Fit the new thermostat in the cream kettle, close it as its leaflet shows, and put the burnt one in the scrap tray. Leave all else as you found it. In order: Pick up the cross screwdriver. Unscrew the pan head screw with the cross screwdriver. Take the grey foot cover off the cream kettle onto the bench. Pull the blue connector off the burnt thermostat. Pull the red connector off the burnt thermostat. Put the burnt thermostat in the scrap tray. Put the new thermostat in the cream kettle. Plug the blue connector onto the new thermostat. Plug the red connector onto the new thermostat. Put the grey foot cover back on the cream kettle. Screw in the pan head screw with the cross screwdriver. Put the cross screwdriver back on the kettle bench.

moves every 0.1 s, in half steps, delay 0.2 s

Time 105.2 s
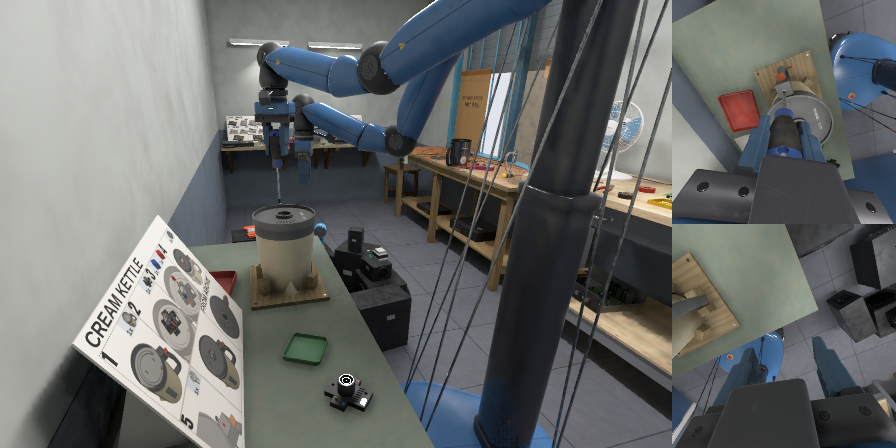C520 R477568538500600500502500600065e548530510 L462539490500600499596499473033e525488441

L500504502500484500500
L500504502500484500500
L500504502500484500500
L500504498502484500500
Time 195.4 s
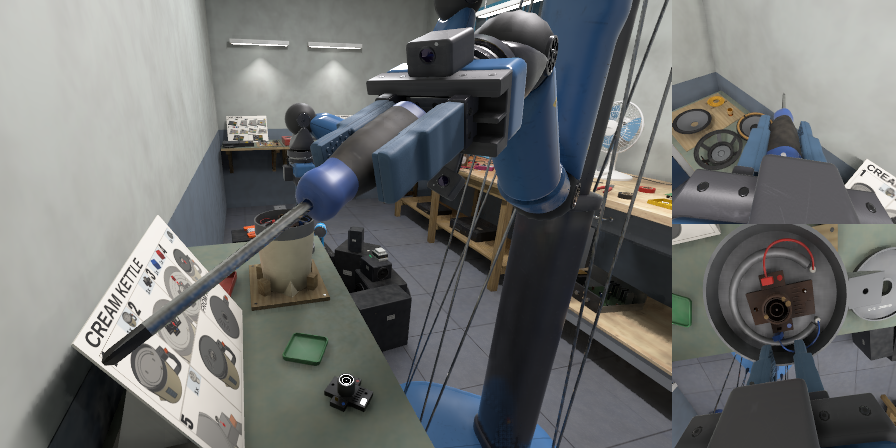C520 R481573470499600501474499597025e556533492 L505509297436530429426500567033e586535389

R486500497
R478500495
R472500491
R463500490
R457500488
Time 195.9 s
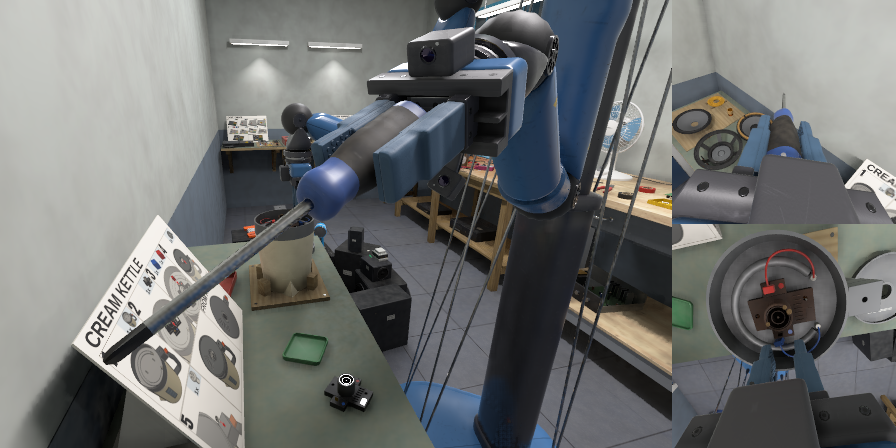C520 R478573469499600501474499597025e553532491 L505509297436530429426500567033e586535389

R455500488
R455500486
R461500488
R470502491
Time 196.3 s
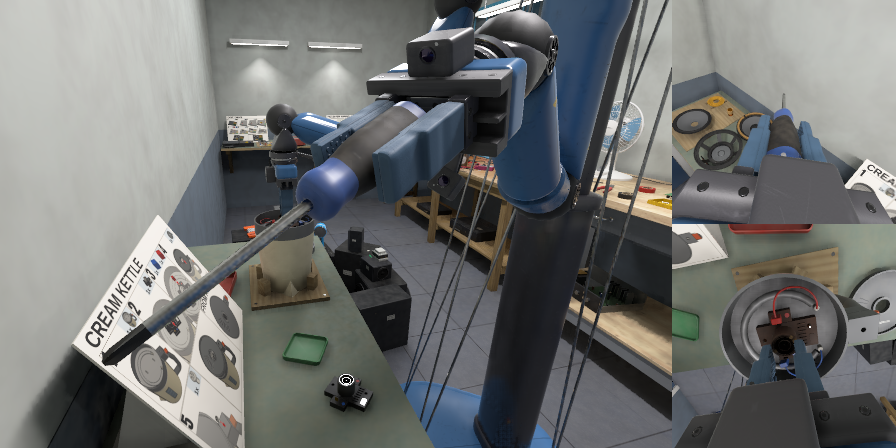C520 R469573466500600501474499597025e545530489 L505509297436530429426500567033e586535389

R478504493
R486504495
hold
hold
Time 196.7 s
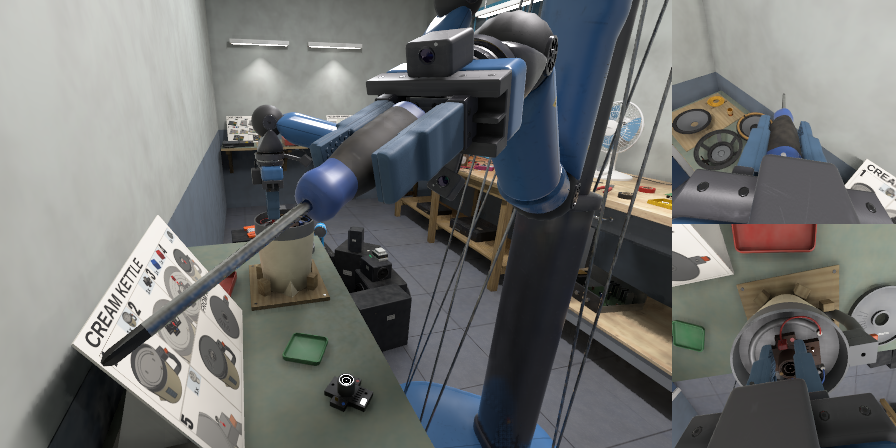C520 R462574464500600501474499597025e538527487 L504509297436530429426500567033e586535389

R500500500
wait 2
R500502500
R500506500
R502508500
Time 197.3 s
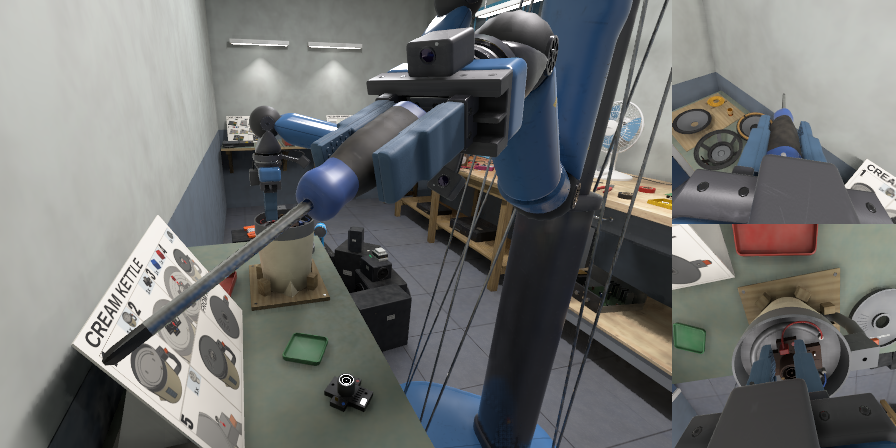C520 R461574464499600501474499597025e537526487 L505509297436530429426500567033e586535389

R502510500
R500510500
R500510500500498500500
R500508500
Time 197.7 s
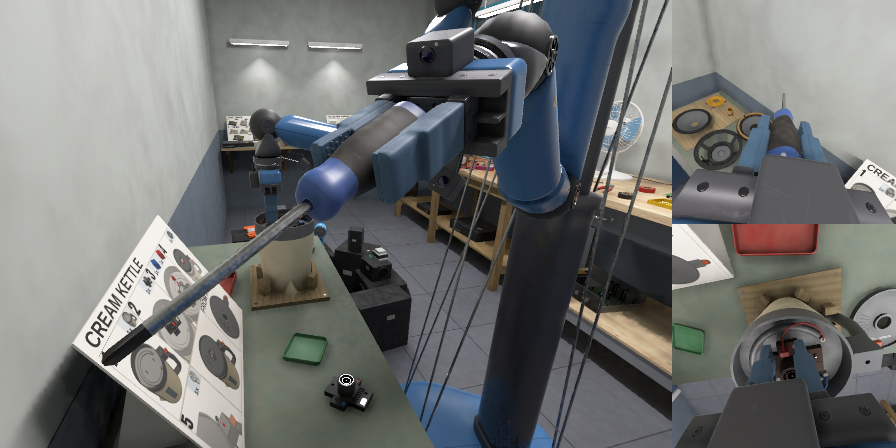C520 R461576463499600501474499597025e538526487 L505509297436530429426500567033e586535389

R500506500
hold
hold
hold
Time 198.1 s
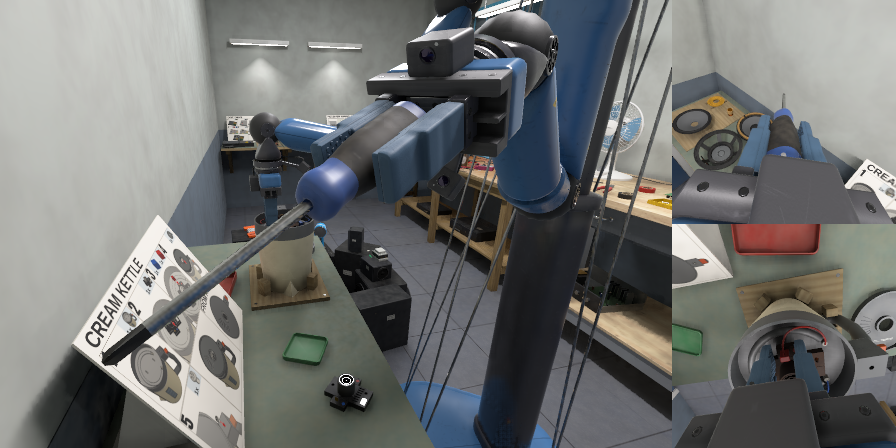C520 R461578463500600501473499596025e538526487 L505509297436530429426500567033e586535389

R500498500500500500475
hold
hold
R502500500
hold
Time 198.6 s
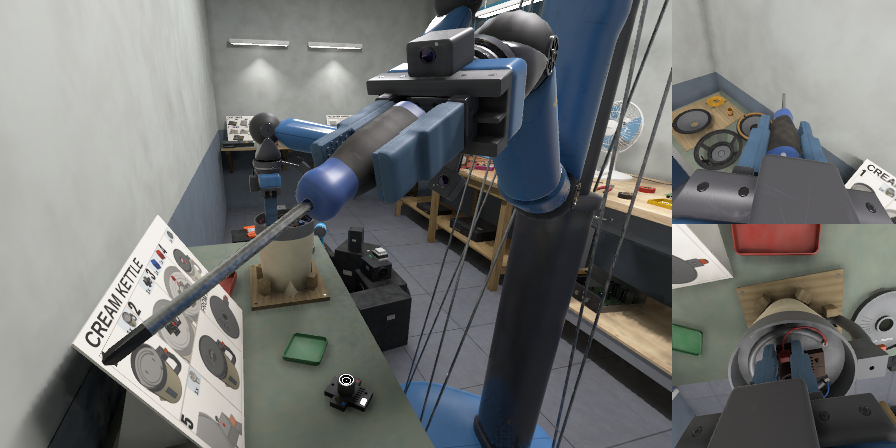C520 R461578463500600501473499596019e537526487 L505509297436530429426500567033e586535389

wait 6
R500498500
R500494500
R500492500
R500488500
R502488500
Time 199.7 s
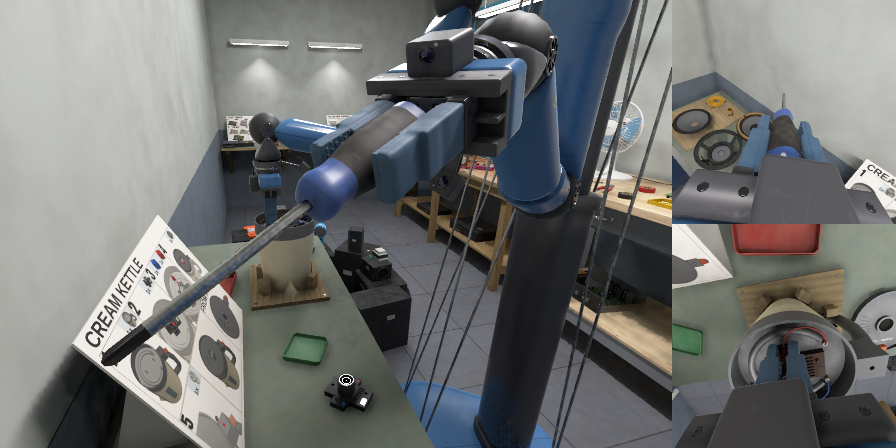C520 R461578463500600501473499596011e537526487 L504510297436530429426500567033e586535389

R500490500
R500494500
R500494500
hold
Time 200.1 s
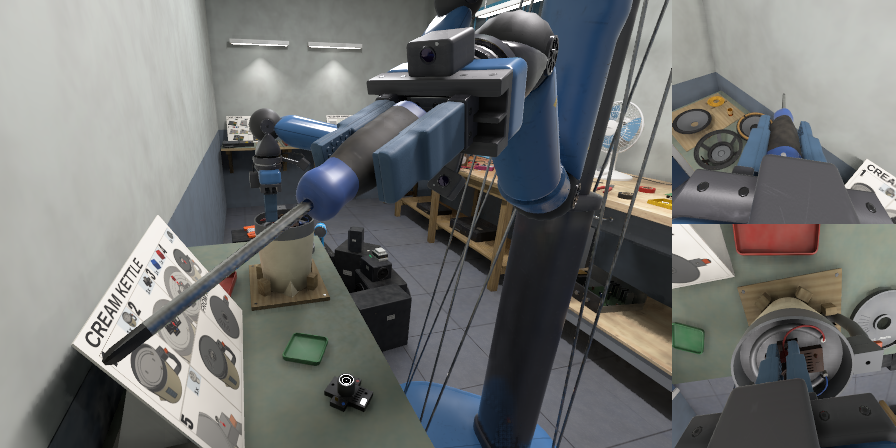C520 R461576463500600501473499596011e537526487 L505509297436530429426500567033e586535389

R500498500
R500498500
hold
hold
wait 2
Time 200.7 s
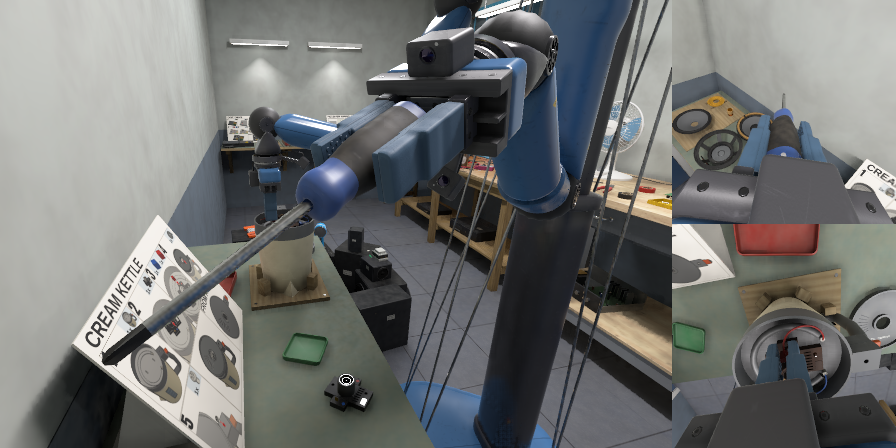C520 R461575463500600501473499596011e537526487 L505509297436530429426500567033e586535389

R500500500500502500500
R498500500500504500500
R498498498500506500500
R496498498500506500500
R496500498500508500500
R496500500500508500500
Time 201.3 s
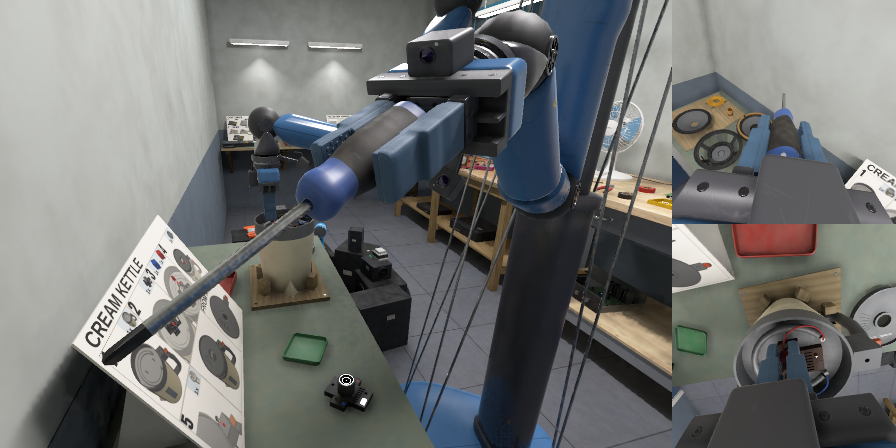C520 R461575463500600501476499597011e537526486 L505509297436530429426500567033e586535389

R498500500500508500500
R498500500500508500500
R498498498500508500500
R498498498500508500500
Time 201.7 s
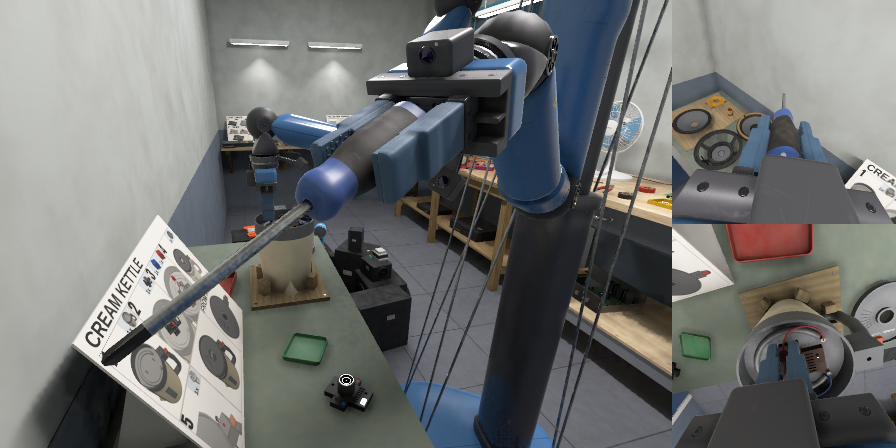C520 R460575463500600501482499598011e536525486 L505509297436530429426500567033e586535389

R496500500500508500500
R496500500500508500500
R496500498500508502500
R496500498500506502500
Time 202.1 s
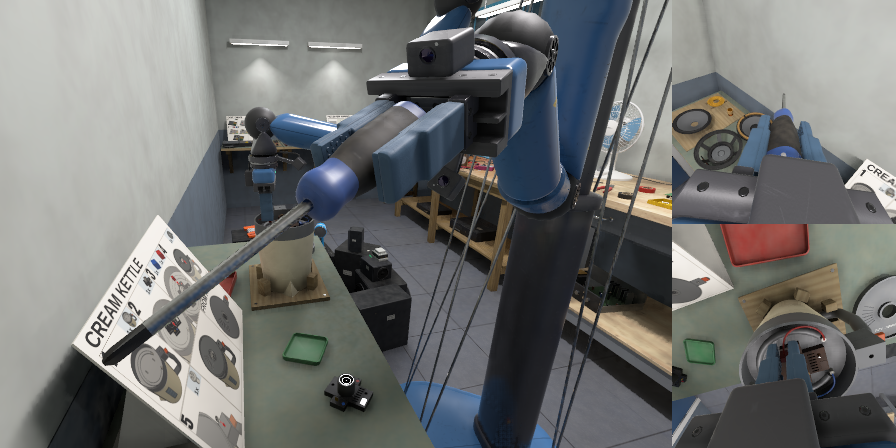C520 R459575463500600501489499599011e535525486 L505509297436530429426500567033e586535389

R496500498500506500500
R496500498500508500500
R496504498500508500500
R498508500
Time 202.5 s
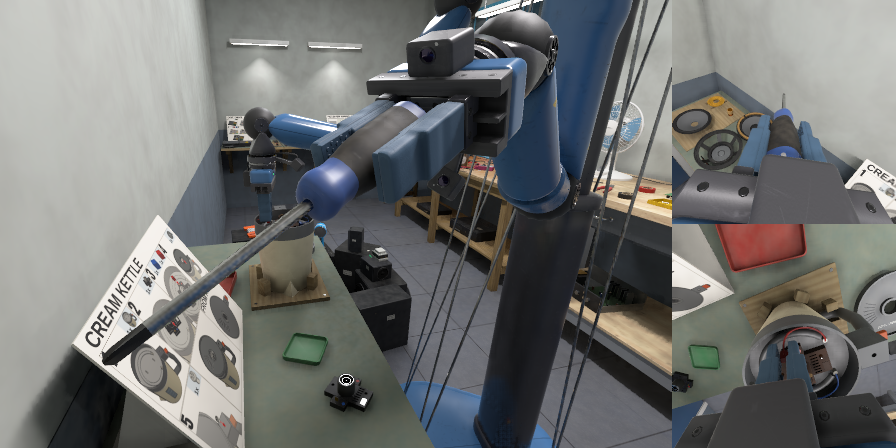C520 R458575462500600501494499600011e534525486 L505509297436530429426500567033e586535389

R500510500
R502512500
R500512500
R500510500
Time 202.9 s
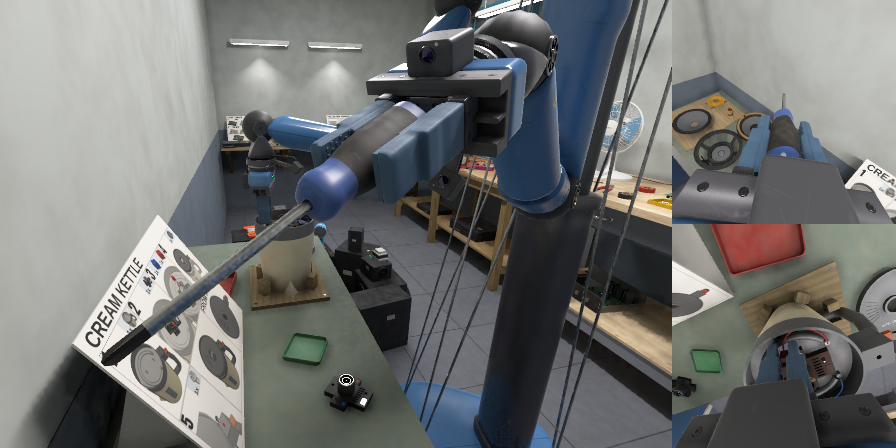C520 R457577462500600501497499600011e534524486 L505509297436530429426500567033e586535389

R500508500
R500508500
R500510500
R500498500
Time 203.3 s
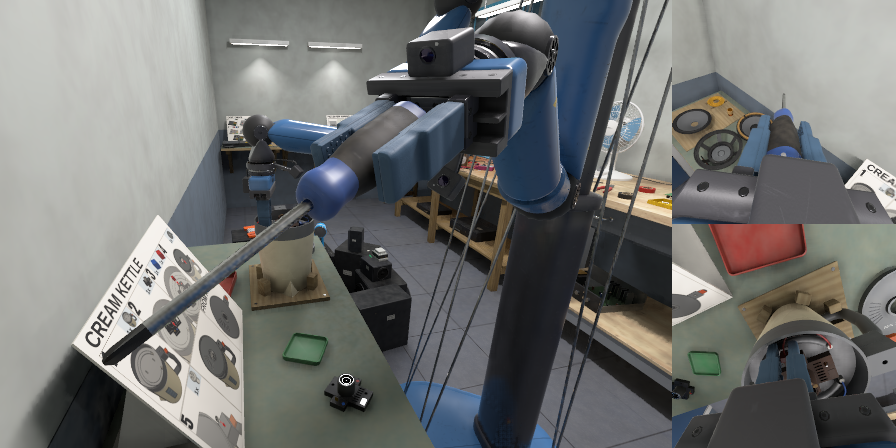C520 R457579462500600501497499600011e534524486 L505509297436530429426500567033e586535389

hold
hold
hold
hold
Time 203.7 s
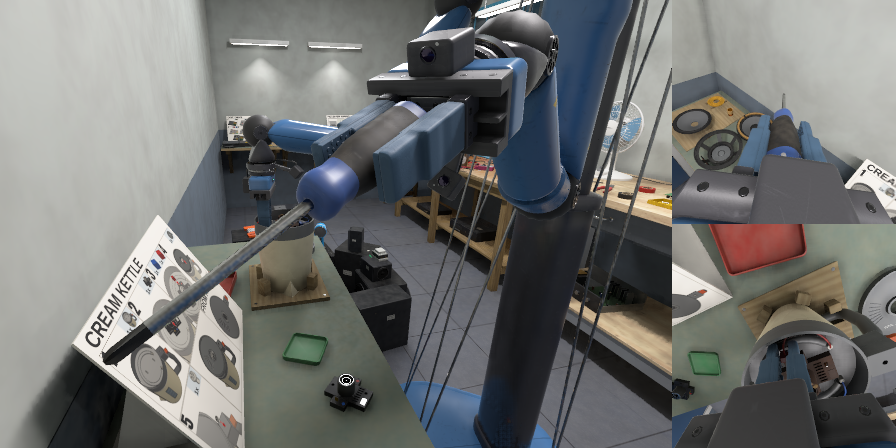C520 R457579462500600501497499600011e534524486 L505509297436530429426500567033e586535389

hold
R500500500500500500515
R500500500500500500505
hold
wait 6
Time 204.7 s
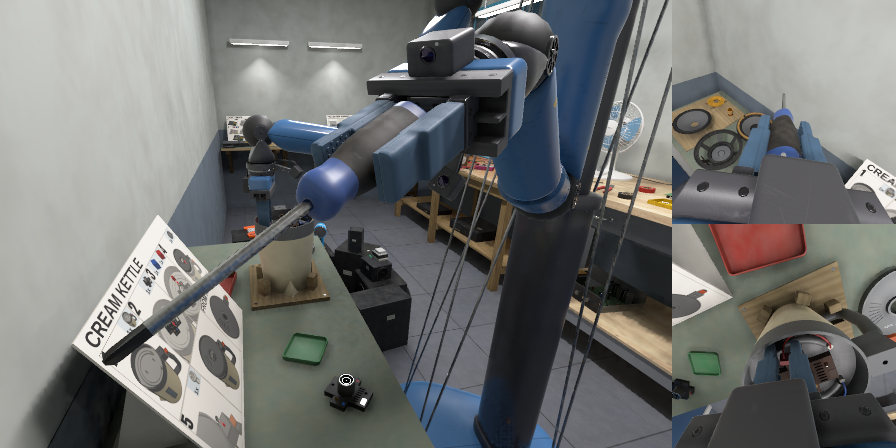C520 R457579462500600501497499600016e534524485 L505509297436530429426500567033e586535389

hold
hold
hold
hold
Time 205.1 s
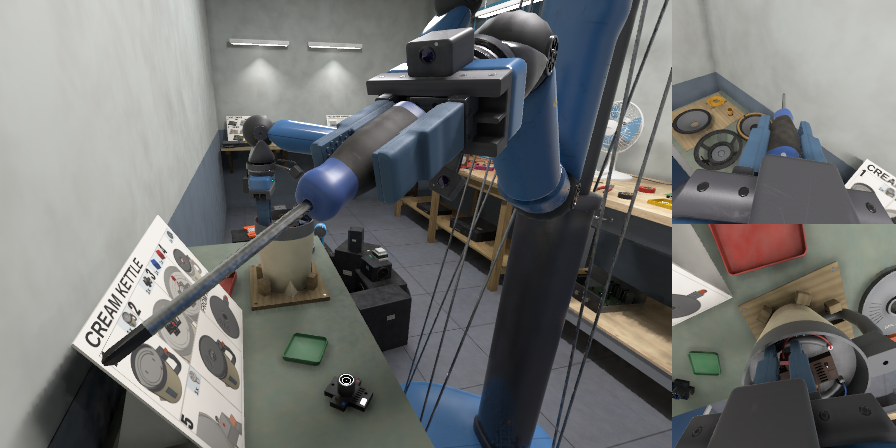C520 R457579462500600501497499600016e534524485 L505509297436530429426500567033e586535389

R502498500
R502494502
R502488502
R500484500500500500503
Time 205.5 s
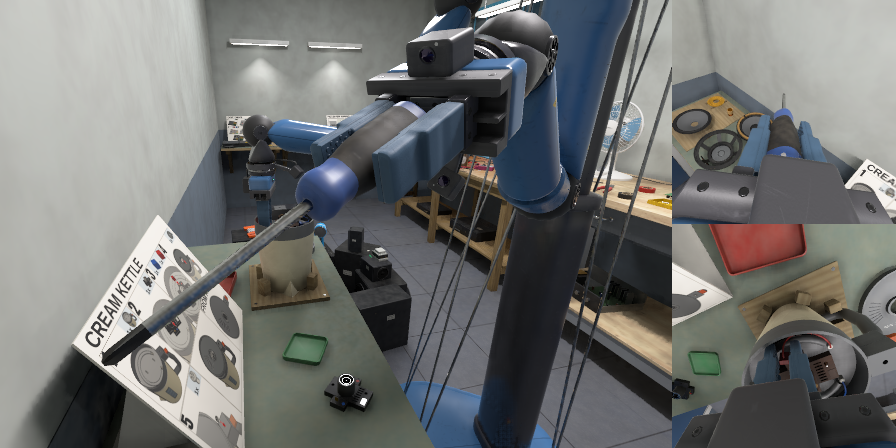C520 R458579462500600501497499600016e534524486 L505509297436530429426500567033e586535389

R500480500
R500480500
R500488500
hold
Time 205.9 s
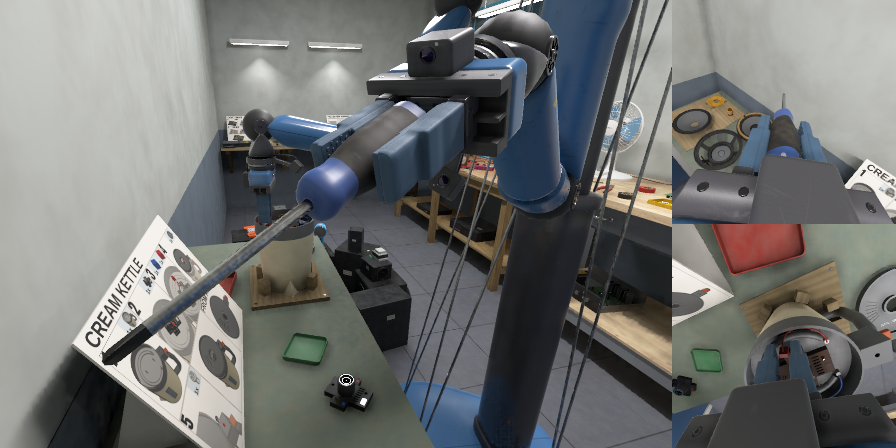C520 R458575462500600501497499600016e534524486 L505509297436530429426500567033e586535389

hold
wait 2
R504496504500498500503
R506492506500496500509
R510490506500492500500
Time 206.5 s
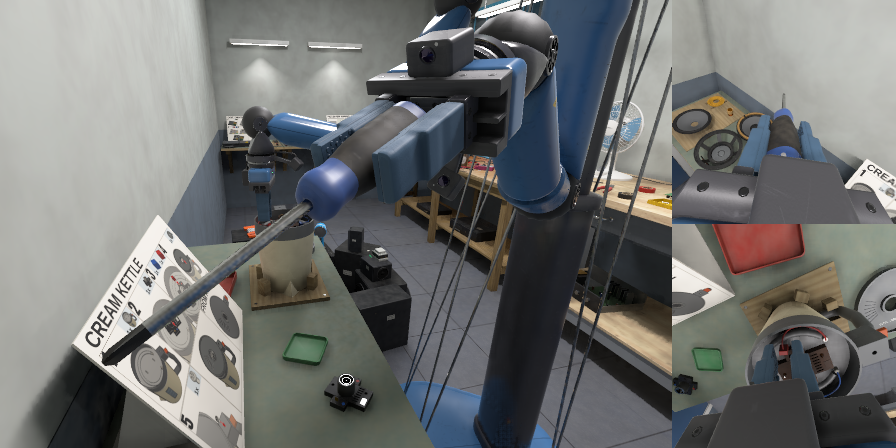C520 R457574462500600501497499600019e534524485 L505509297436530429426500567033e586535389

R514490507500490500516
R520490509500486500500
R525492511500484500506
R527494511500484500500
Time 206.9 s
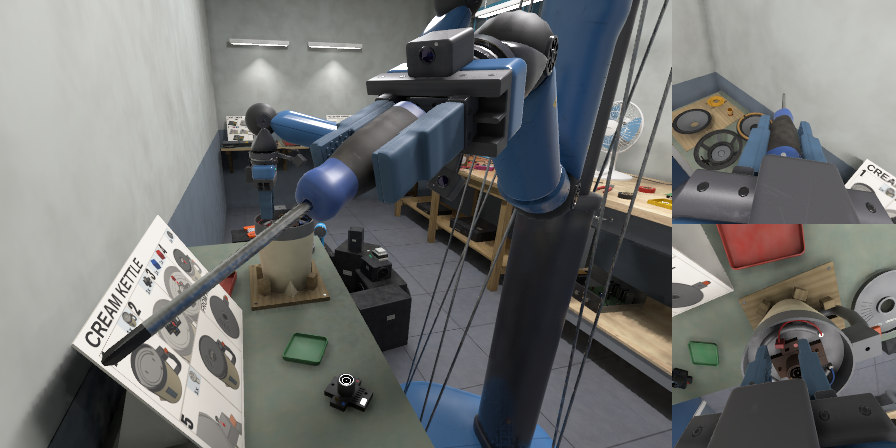C520 R460573463499600501491499600035e536525486 L505509297436530429426500567033e586535389

R527496511500486500504
R524498509500488500500
R520500507500488498500
R514500505500490498500
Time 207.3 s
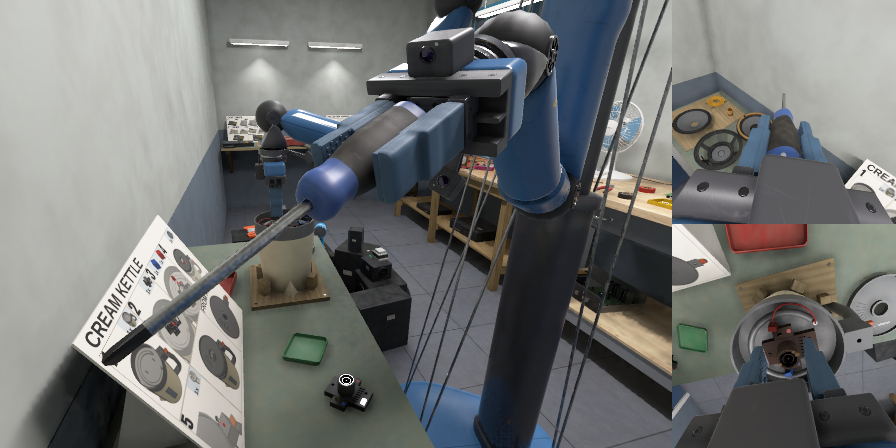C520 R465571466499600501479499598045e541528488 L505509297436530429426500567033e586535389

R510500504500494500500
R506502502
R502500500500500500503
hold
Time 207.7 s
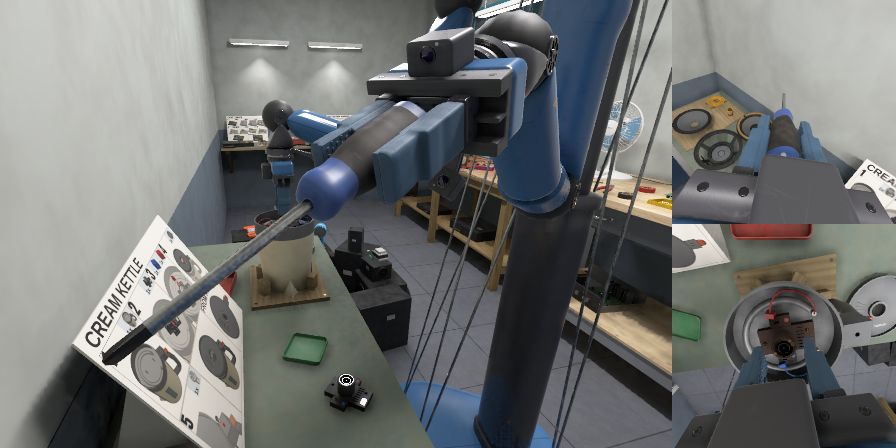C520 R469571467499600501473499596045e544529489 L505509297436530429426500567033e586535389

hold
hold
R500500500500500500503
R500500500500500500503
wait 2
